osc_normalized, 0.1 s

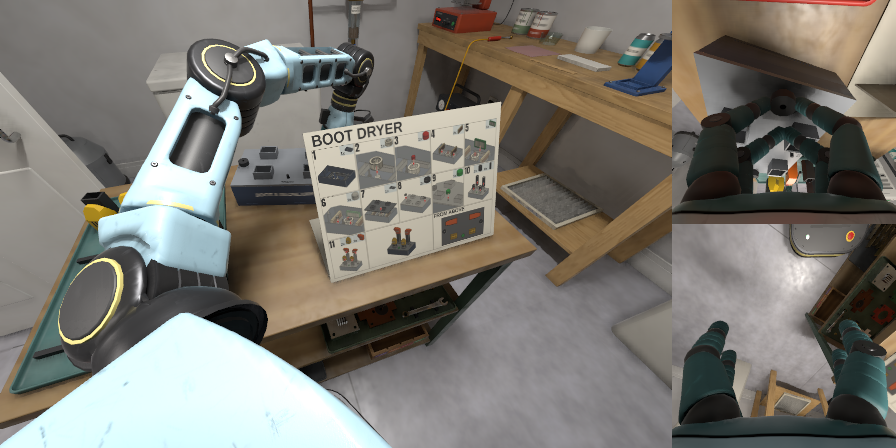R 382 -261 184, 0 0 -100, 0 100 0, 112, tips 19 -66 131, 19 66 131, -19 66 131, -19 -66 131. L 525 451 100, -23 12 -97, -48 -88 1, 21, tips 18 17 130, 19 -20 130, -19 -4 128, -19 6 128. Base. Head 42 48. Camera 111 53 473, 49 45 -74, 67 -74 0

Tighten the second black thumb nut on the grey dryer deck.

[0.000, 0.000, 0.000, 0.000, 0.000, 0.000, -1.00, 0.000, 0.000, 0.000, 0.000, 0.000, 0.000, 0.000, 0.000, 0.000, 0.000, 0.000, 0.000, 0.005, 0.005, 0.000, 0.001, -0.001, -0.114, 0.90, 0.000, 0.000, 0.000, 0.000, 0.000, 0.000, 0.000, 0.000, 0.000, 0.000, 0.000, 0.000, 0.000, 0.000, 0.000, 0.000, 0.000]
